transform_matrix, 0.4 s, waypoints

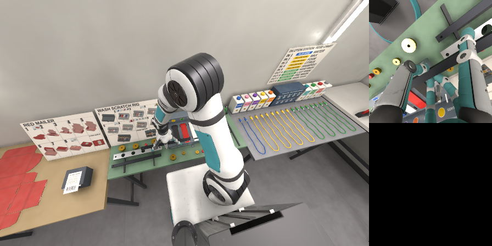R 410 198 106, -1 0 -100, 100 -1 -1, 15, tips 0 -17 146, 95 -31 143, 8 12 145, -9 12 145, -95 -31 143. Base. Head -14 54. Camera 12 170 872, 56 -15 -81, -25 -97 0
matrix: 0.012 1.000 -0.005 0.410 1.000 -0.012 0.004 0.198 0.004 -0.005 -1.000 0.106; gripper: 0.015; thumb: 0.000 -0.017 0.146; index: 0.095 -0.031 0.143; middle: 0.008 0.012 0.145; ring: -0.009 0.012 0.145; little: -0.095 -0.031 0.143
base: 0.000 0.000 0.000
head: -0.250 0.950

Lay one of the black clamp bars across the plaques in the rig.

matrix: 0.012 1.000 -0.003 0.435 1.000 -0.012 -0.002 0.130 -0.002 -0.003 -1.000 0.106; gripper: 0.001; thumb: 0.000 0.005 0.131; index: 0.100 -0.032 0.140; middle: 0.007 -0.006 0.135; ring: -0.007 -0.006 0.135; little: -0.099 -0.032 0.140
